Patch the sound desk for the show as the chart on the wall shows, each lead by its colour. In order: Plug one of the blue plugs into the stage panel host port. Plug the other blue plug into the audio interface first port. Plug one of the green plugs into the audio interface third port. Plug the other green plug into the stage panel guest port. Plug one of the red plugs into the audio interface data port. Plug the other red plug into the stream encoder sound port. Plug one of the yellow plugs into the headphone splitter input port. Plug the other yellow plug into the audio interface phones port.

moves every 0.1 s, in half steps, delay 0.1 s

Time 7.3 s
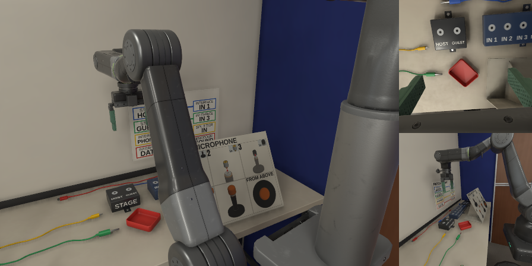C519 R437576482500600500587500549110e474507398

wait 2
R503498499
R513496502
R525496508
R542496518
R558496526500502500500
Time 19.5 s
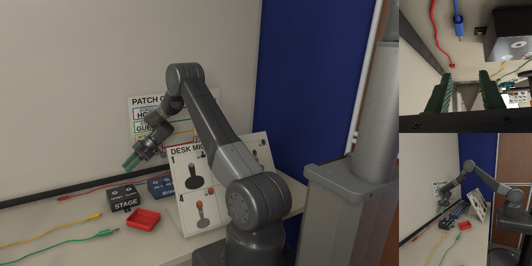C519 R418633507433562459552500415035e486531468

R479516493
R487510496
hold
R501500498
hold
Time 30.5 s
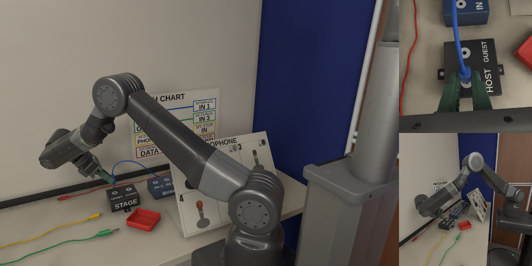C519 R414630481556578528548497413014e448533423

hold
hold
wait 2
R506502500502500501500
R508506501504500501500
R506506500
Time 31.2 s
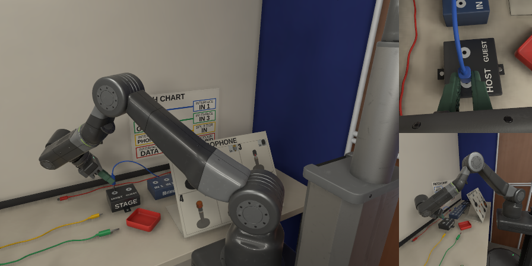C519 R415630481556578528548498412014e448533423

R504504499501500503500
R502504501
R502506501
R503506499
R503504499
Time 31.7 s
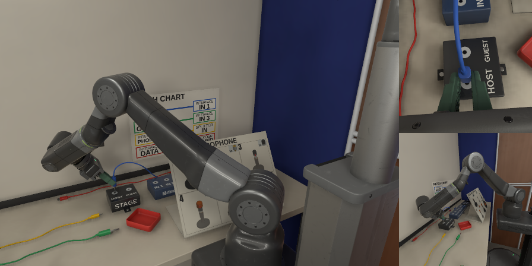C519 R415632481555578529548499412014e448533423

hold
hold
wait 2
R503502499
R503504499
R504504499
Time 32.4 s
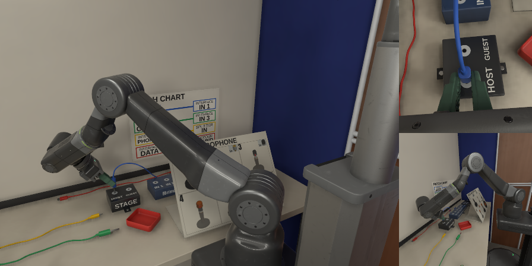C519 R415633481554579529548499412014e447534423

R504504499
R504506499
R504508499
R504508499
hold
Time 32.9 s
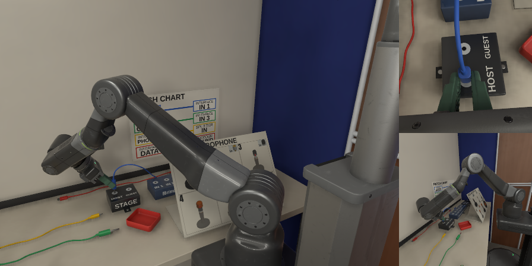C519 R415635481554579529548499412014e447535424

hold
hold
R504504499
R504508499
R504510499
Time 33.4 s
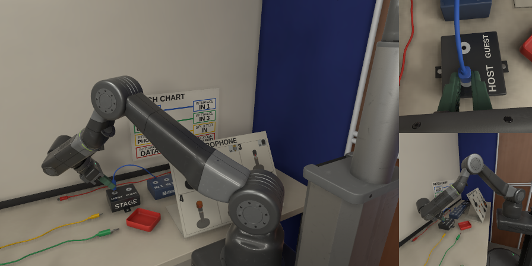C519 R415636481554579529548499412014e446535424

R504510499
R504512499
R504514499
R504514499
R504514499
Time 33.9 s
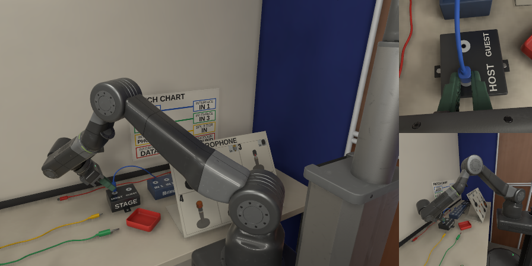C519 R415638481555578530548499412014e446537424

R504512499
R504512499
R506512500
R506512500
hold
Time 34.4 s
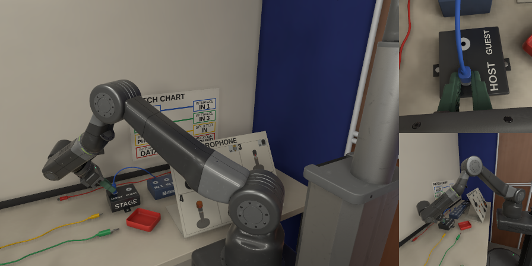C519 R415639481555578530548499412014e445538424

hold
R506510500
R506512500
hold
R506514500
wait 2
R506508500
R506502500
R506496500
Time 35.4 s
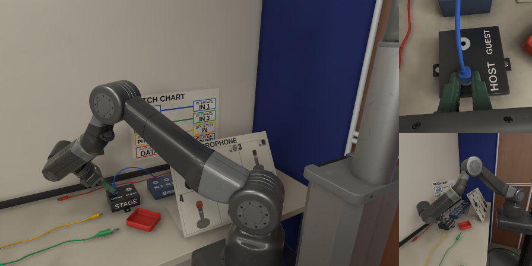C519 R415640481555578530548499412014e445538424

R504492499
hold
R504490499
R504490499501500498500
hold
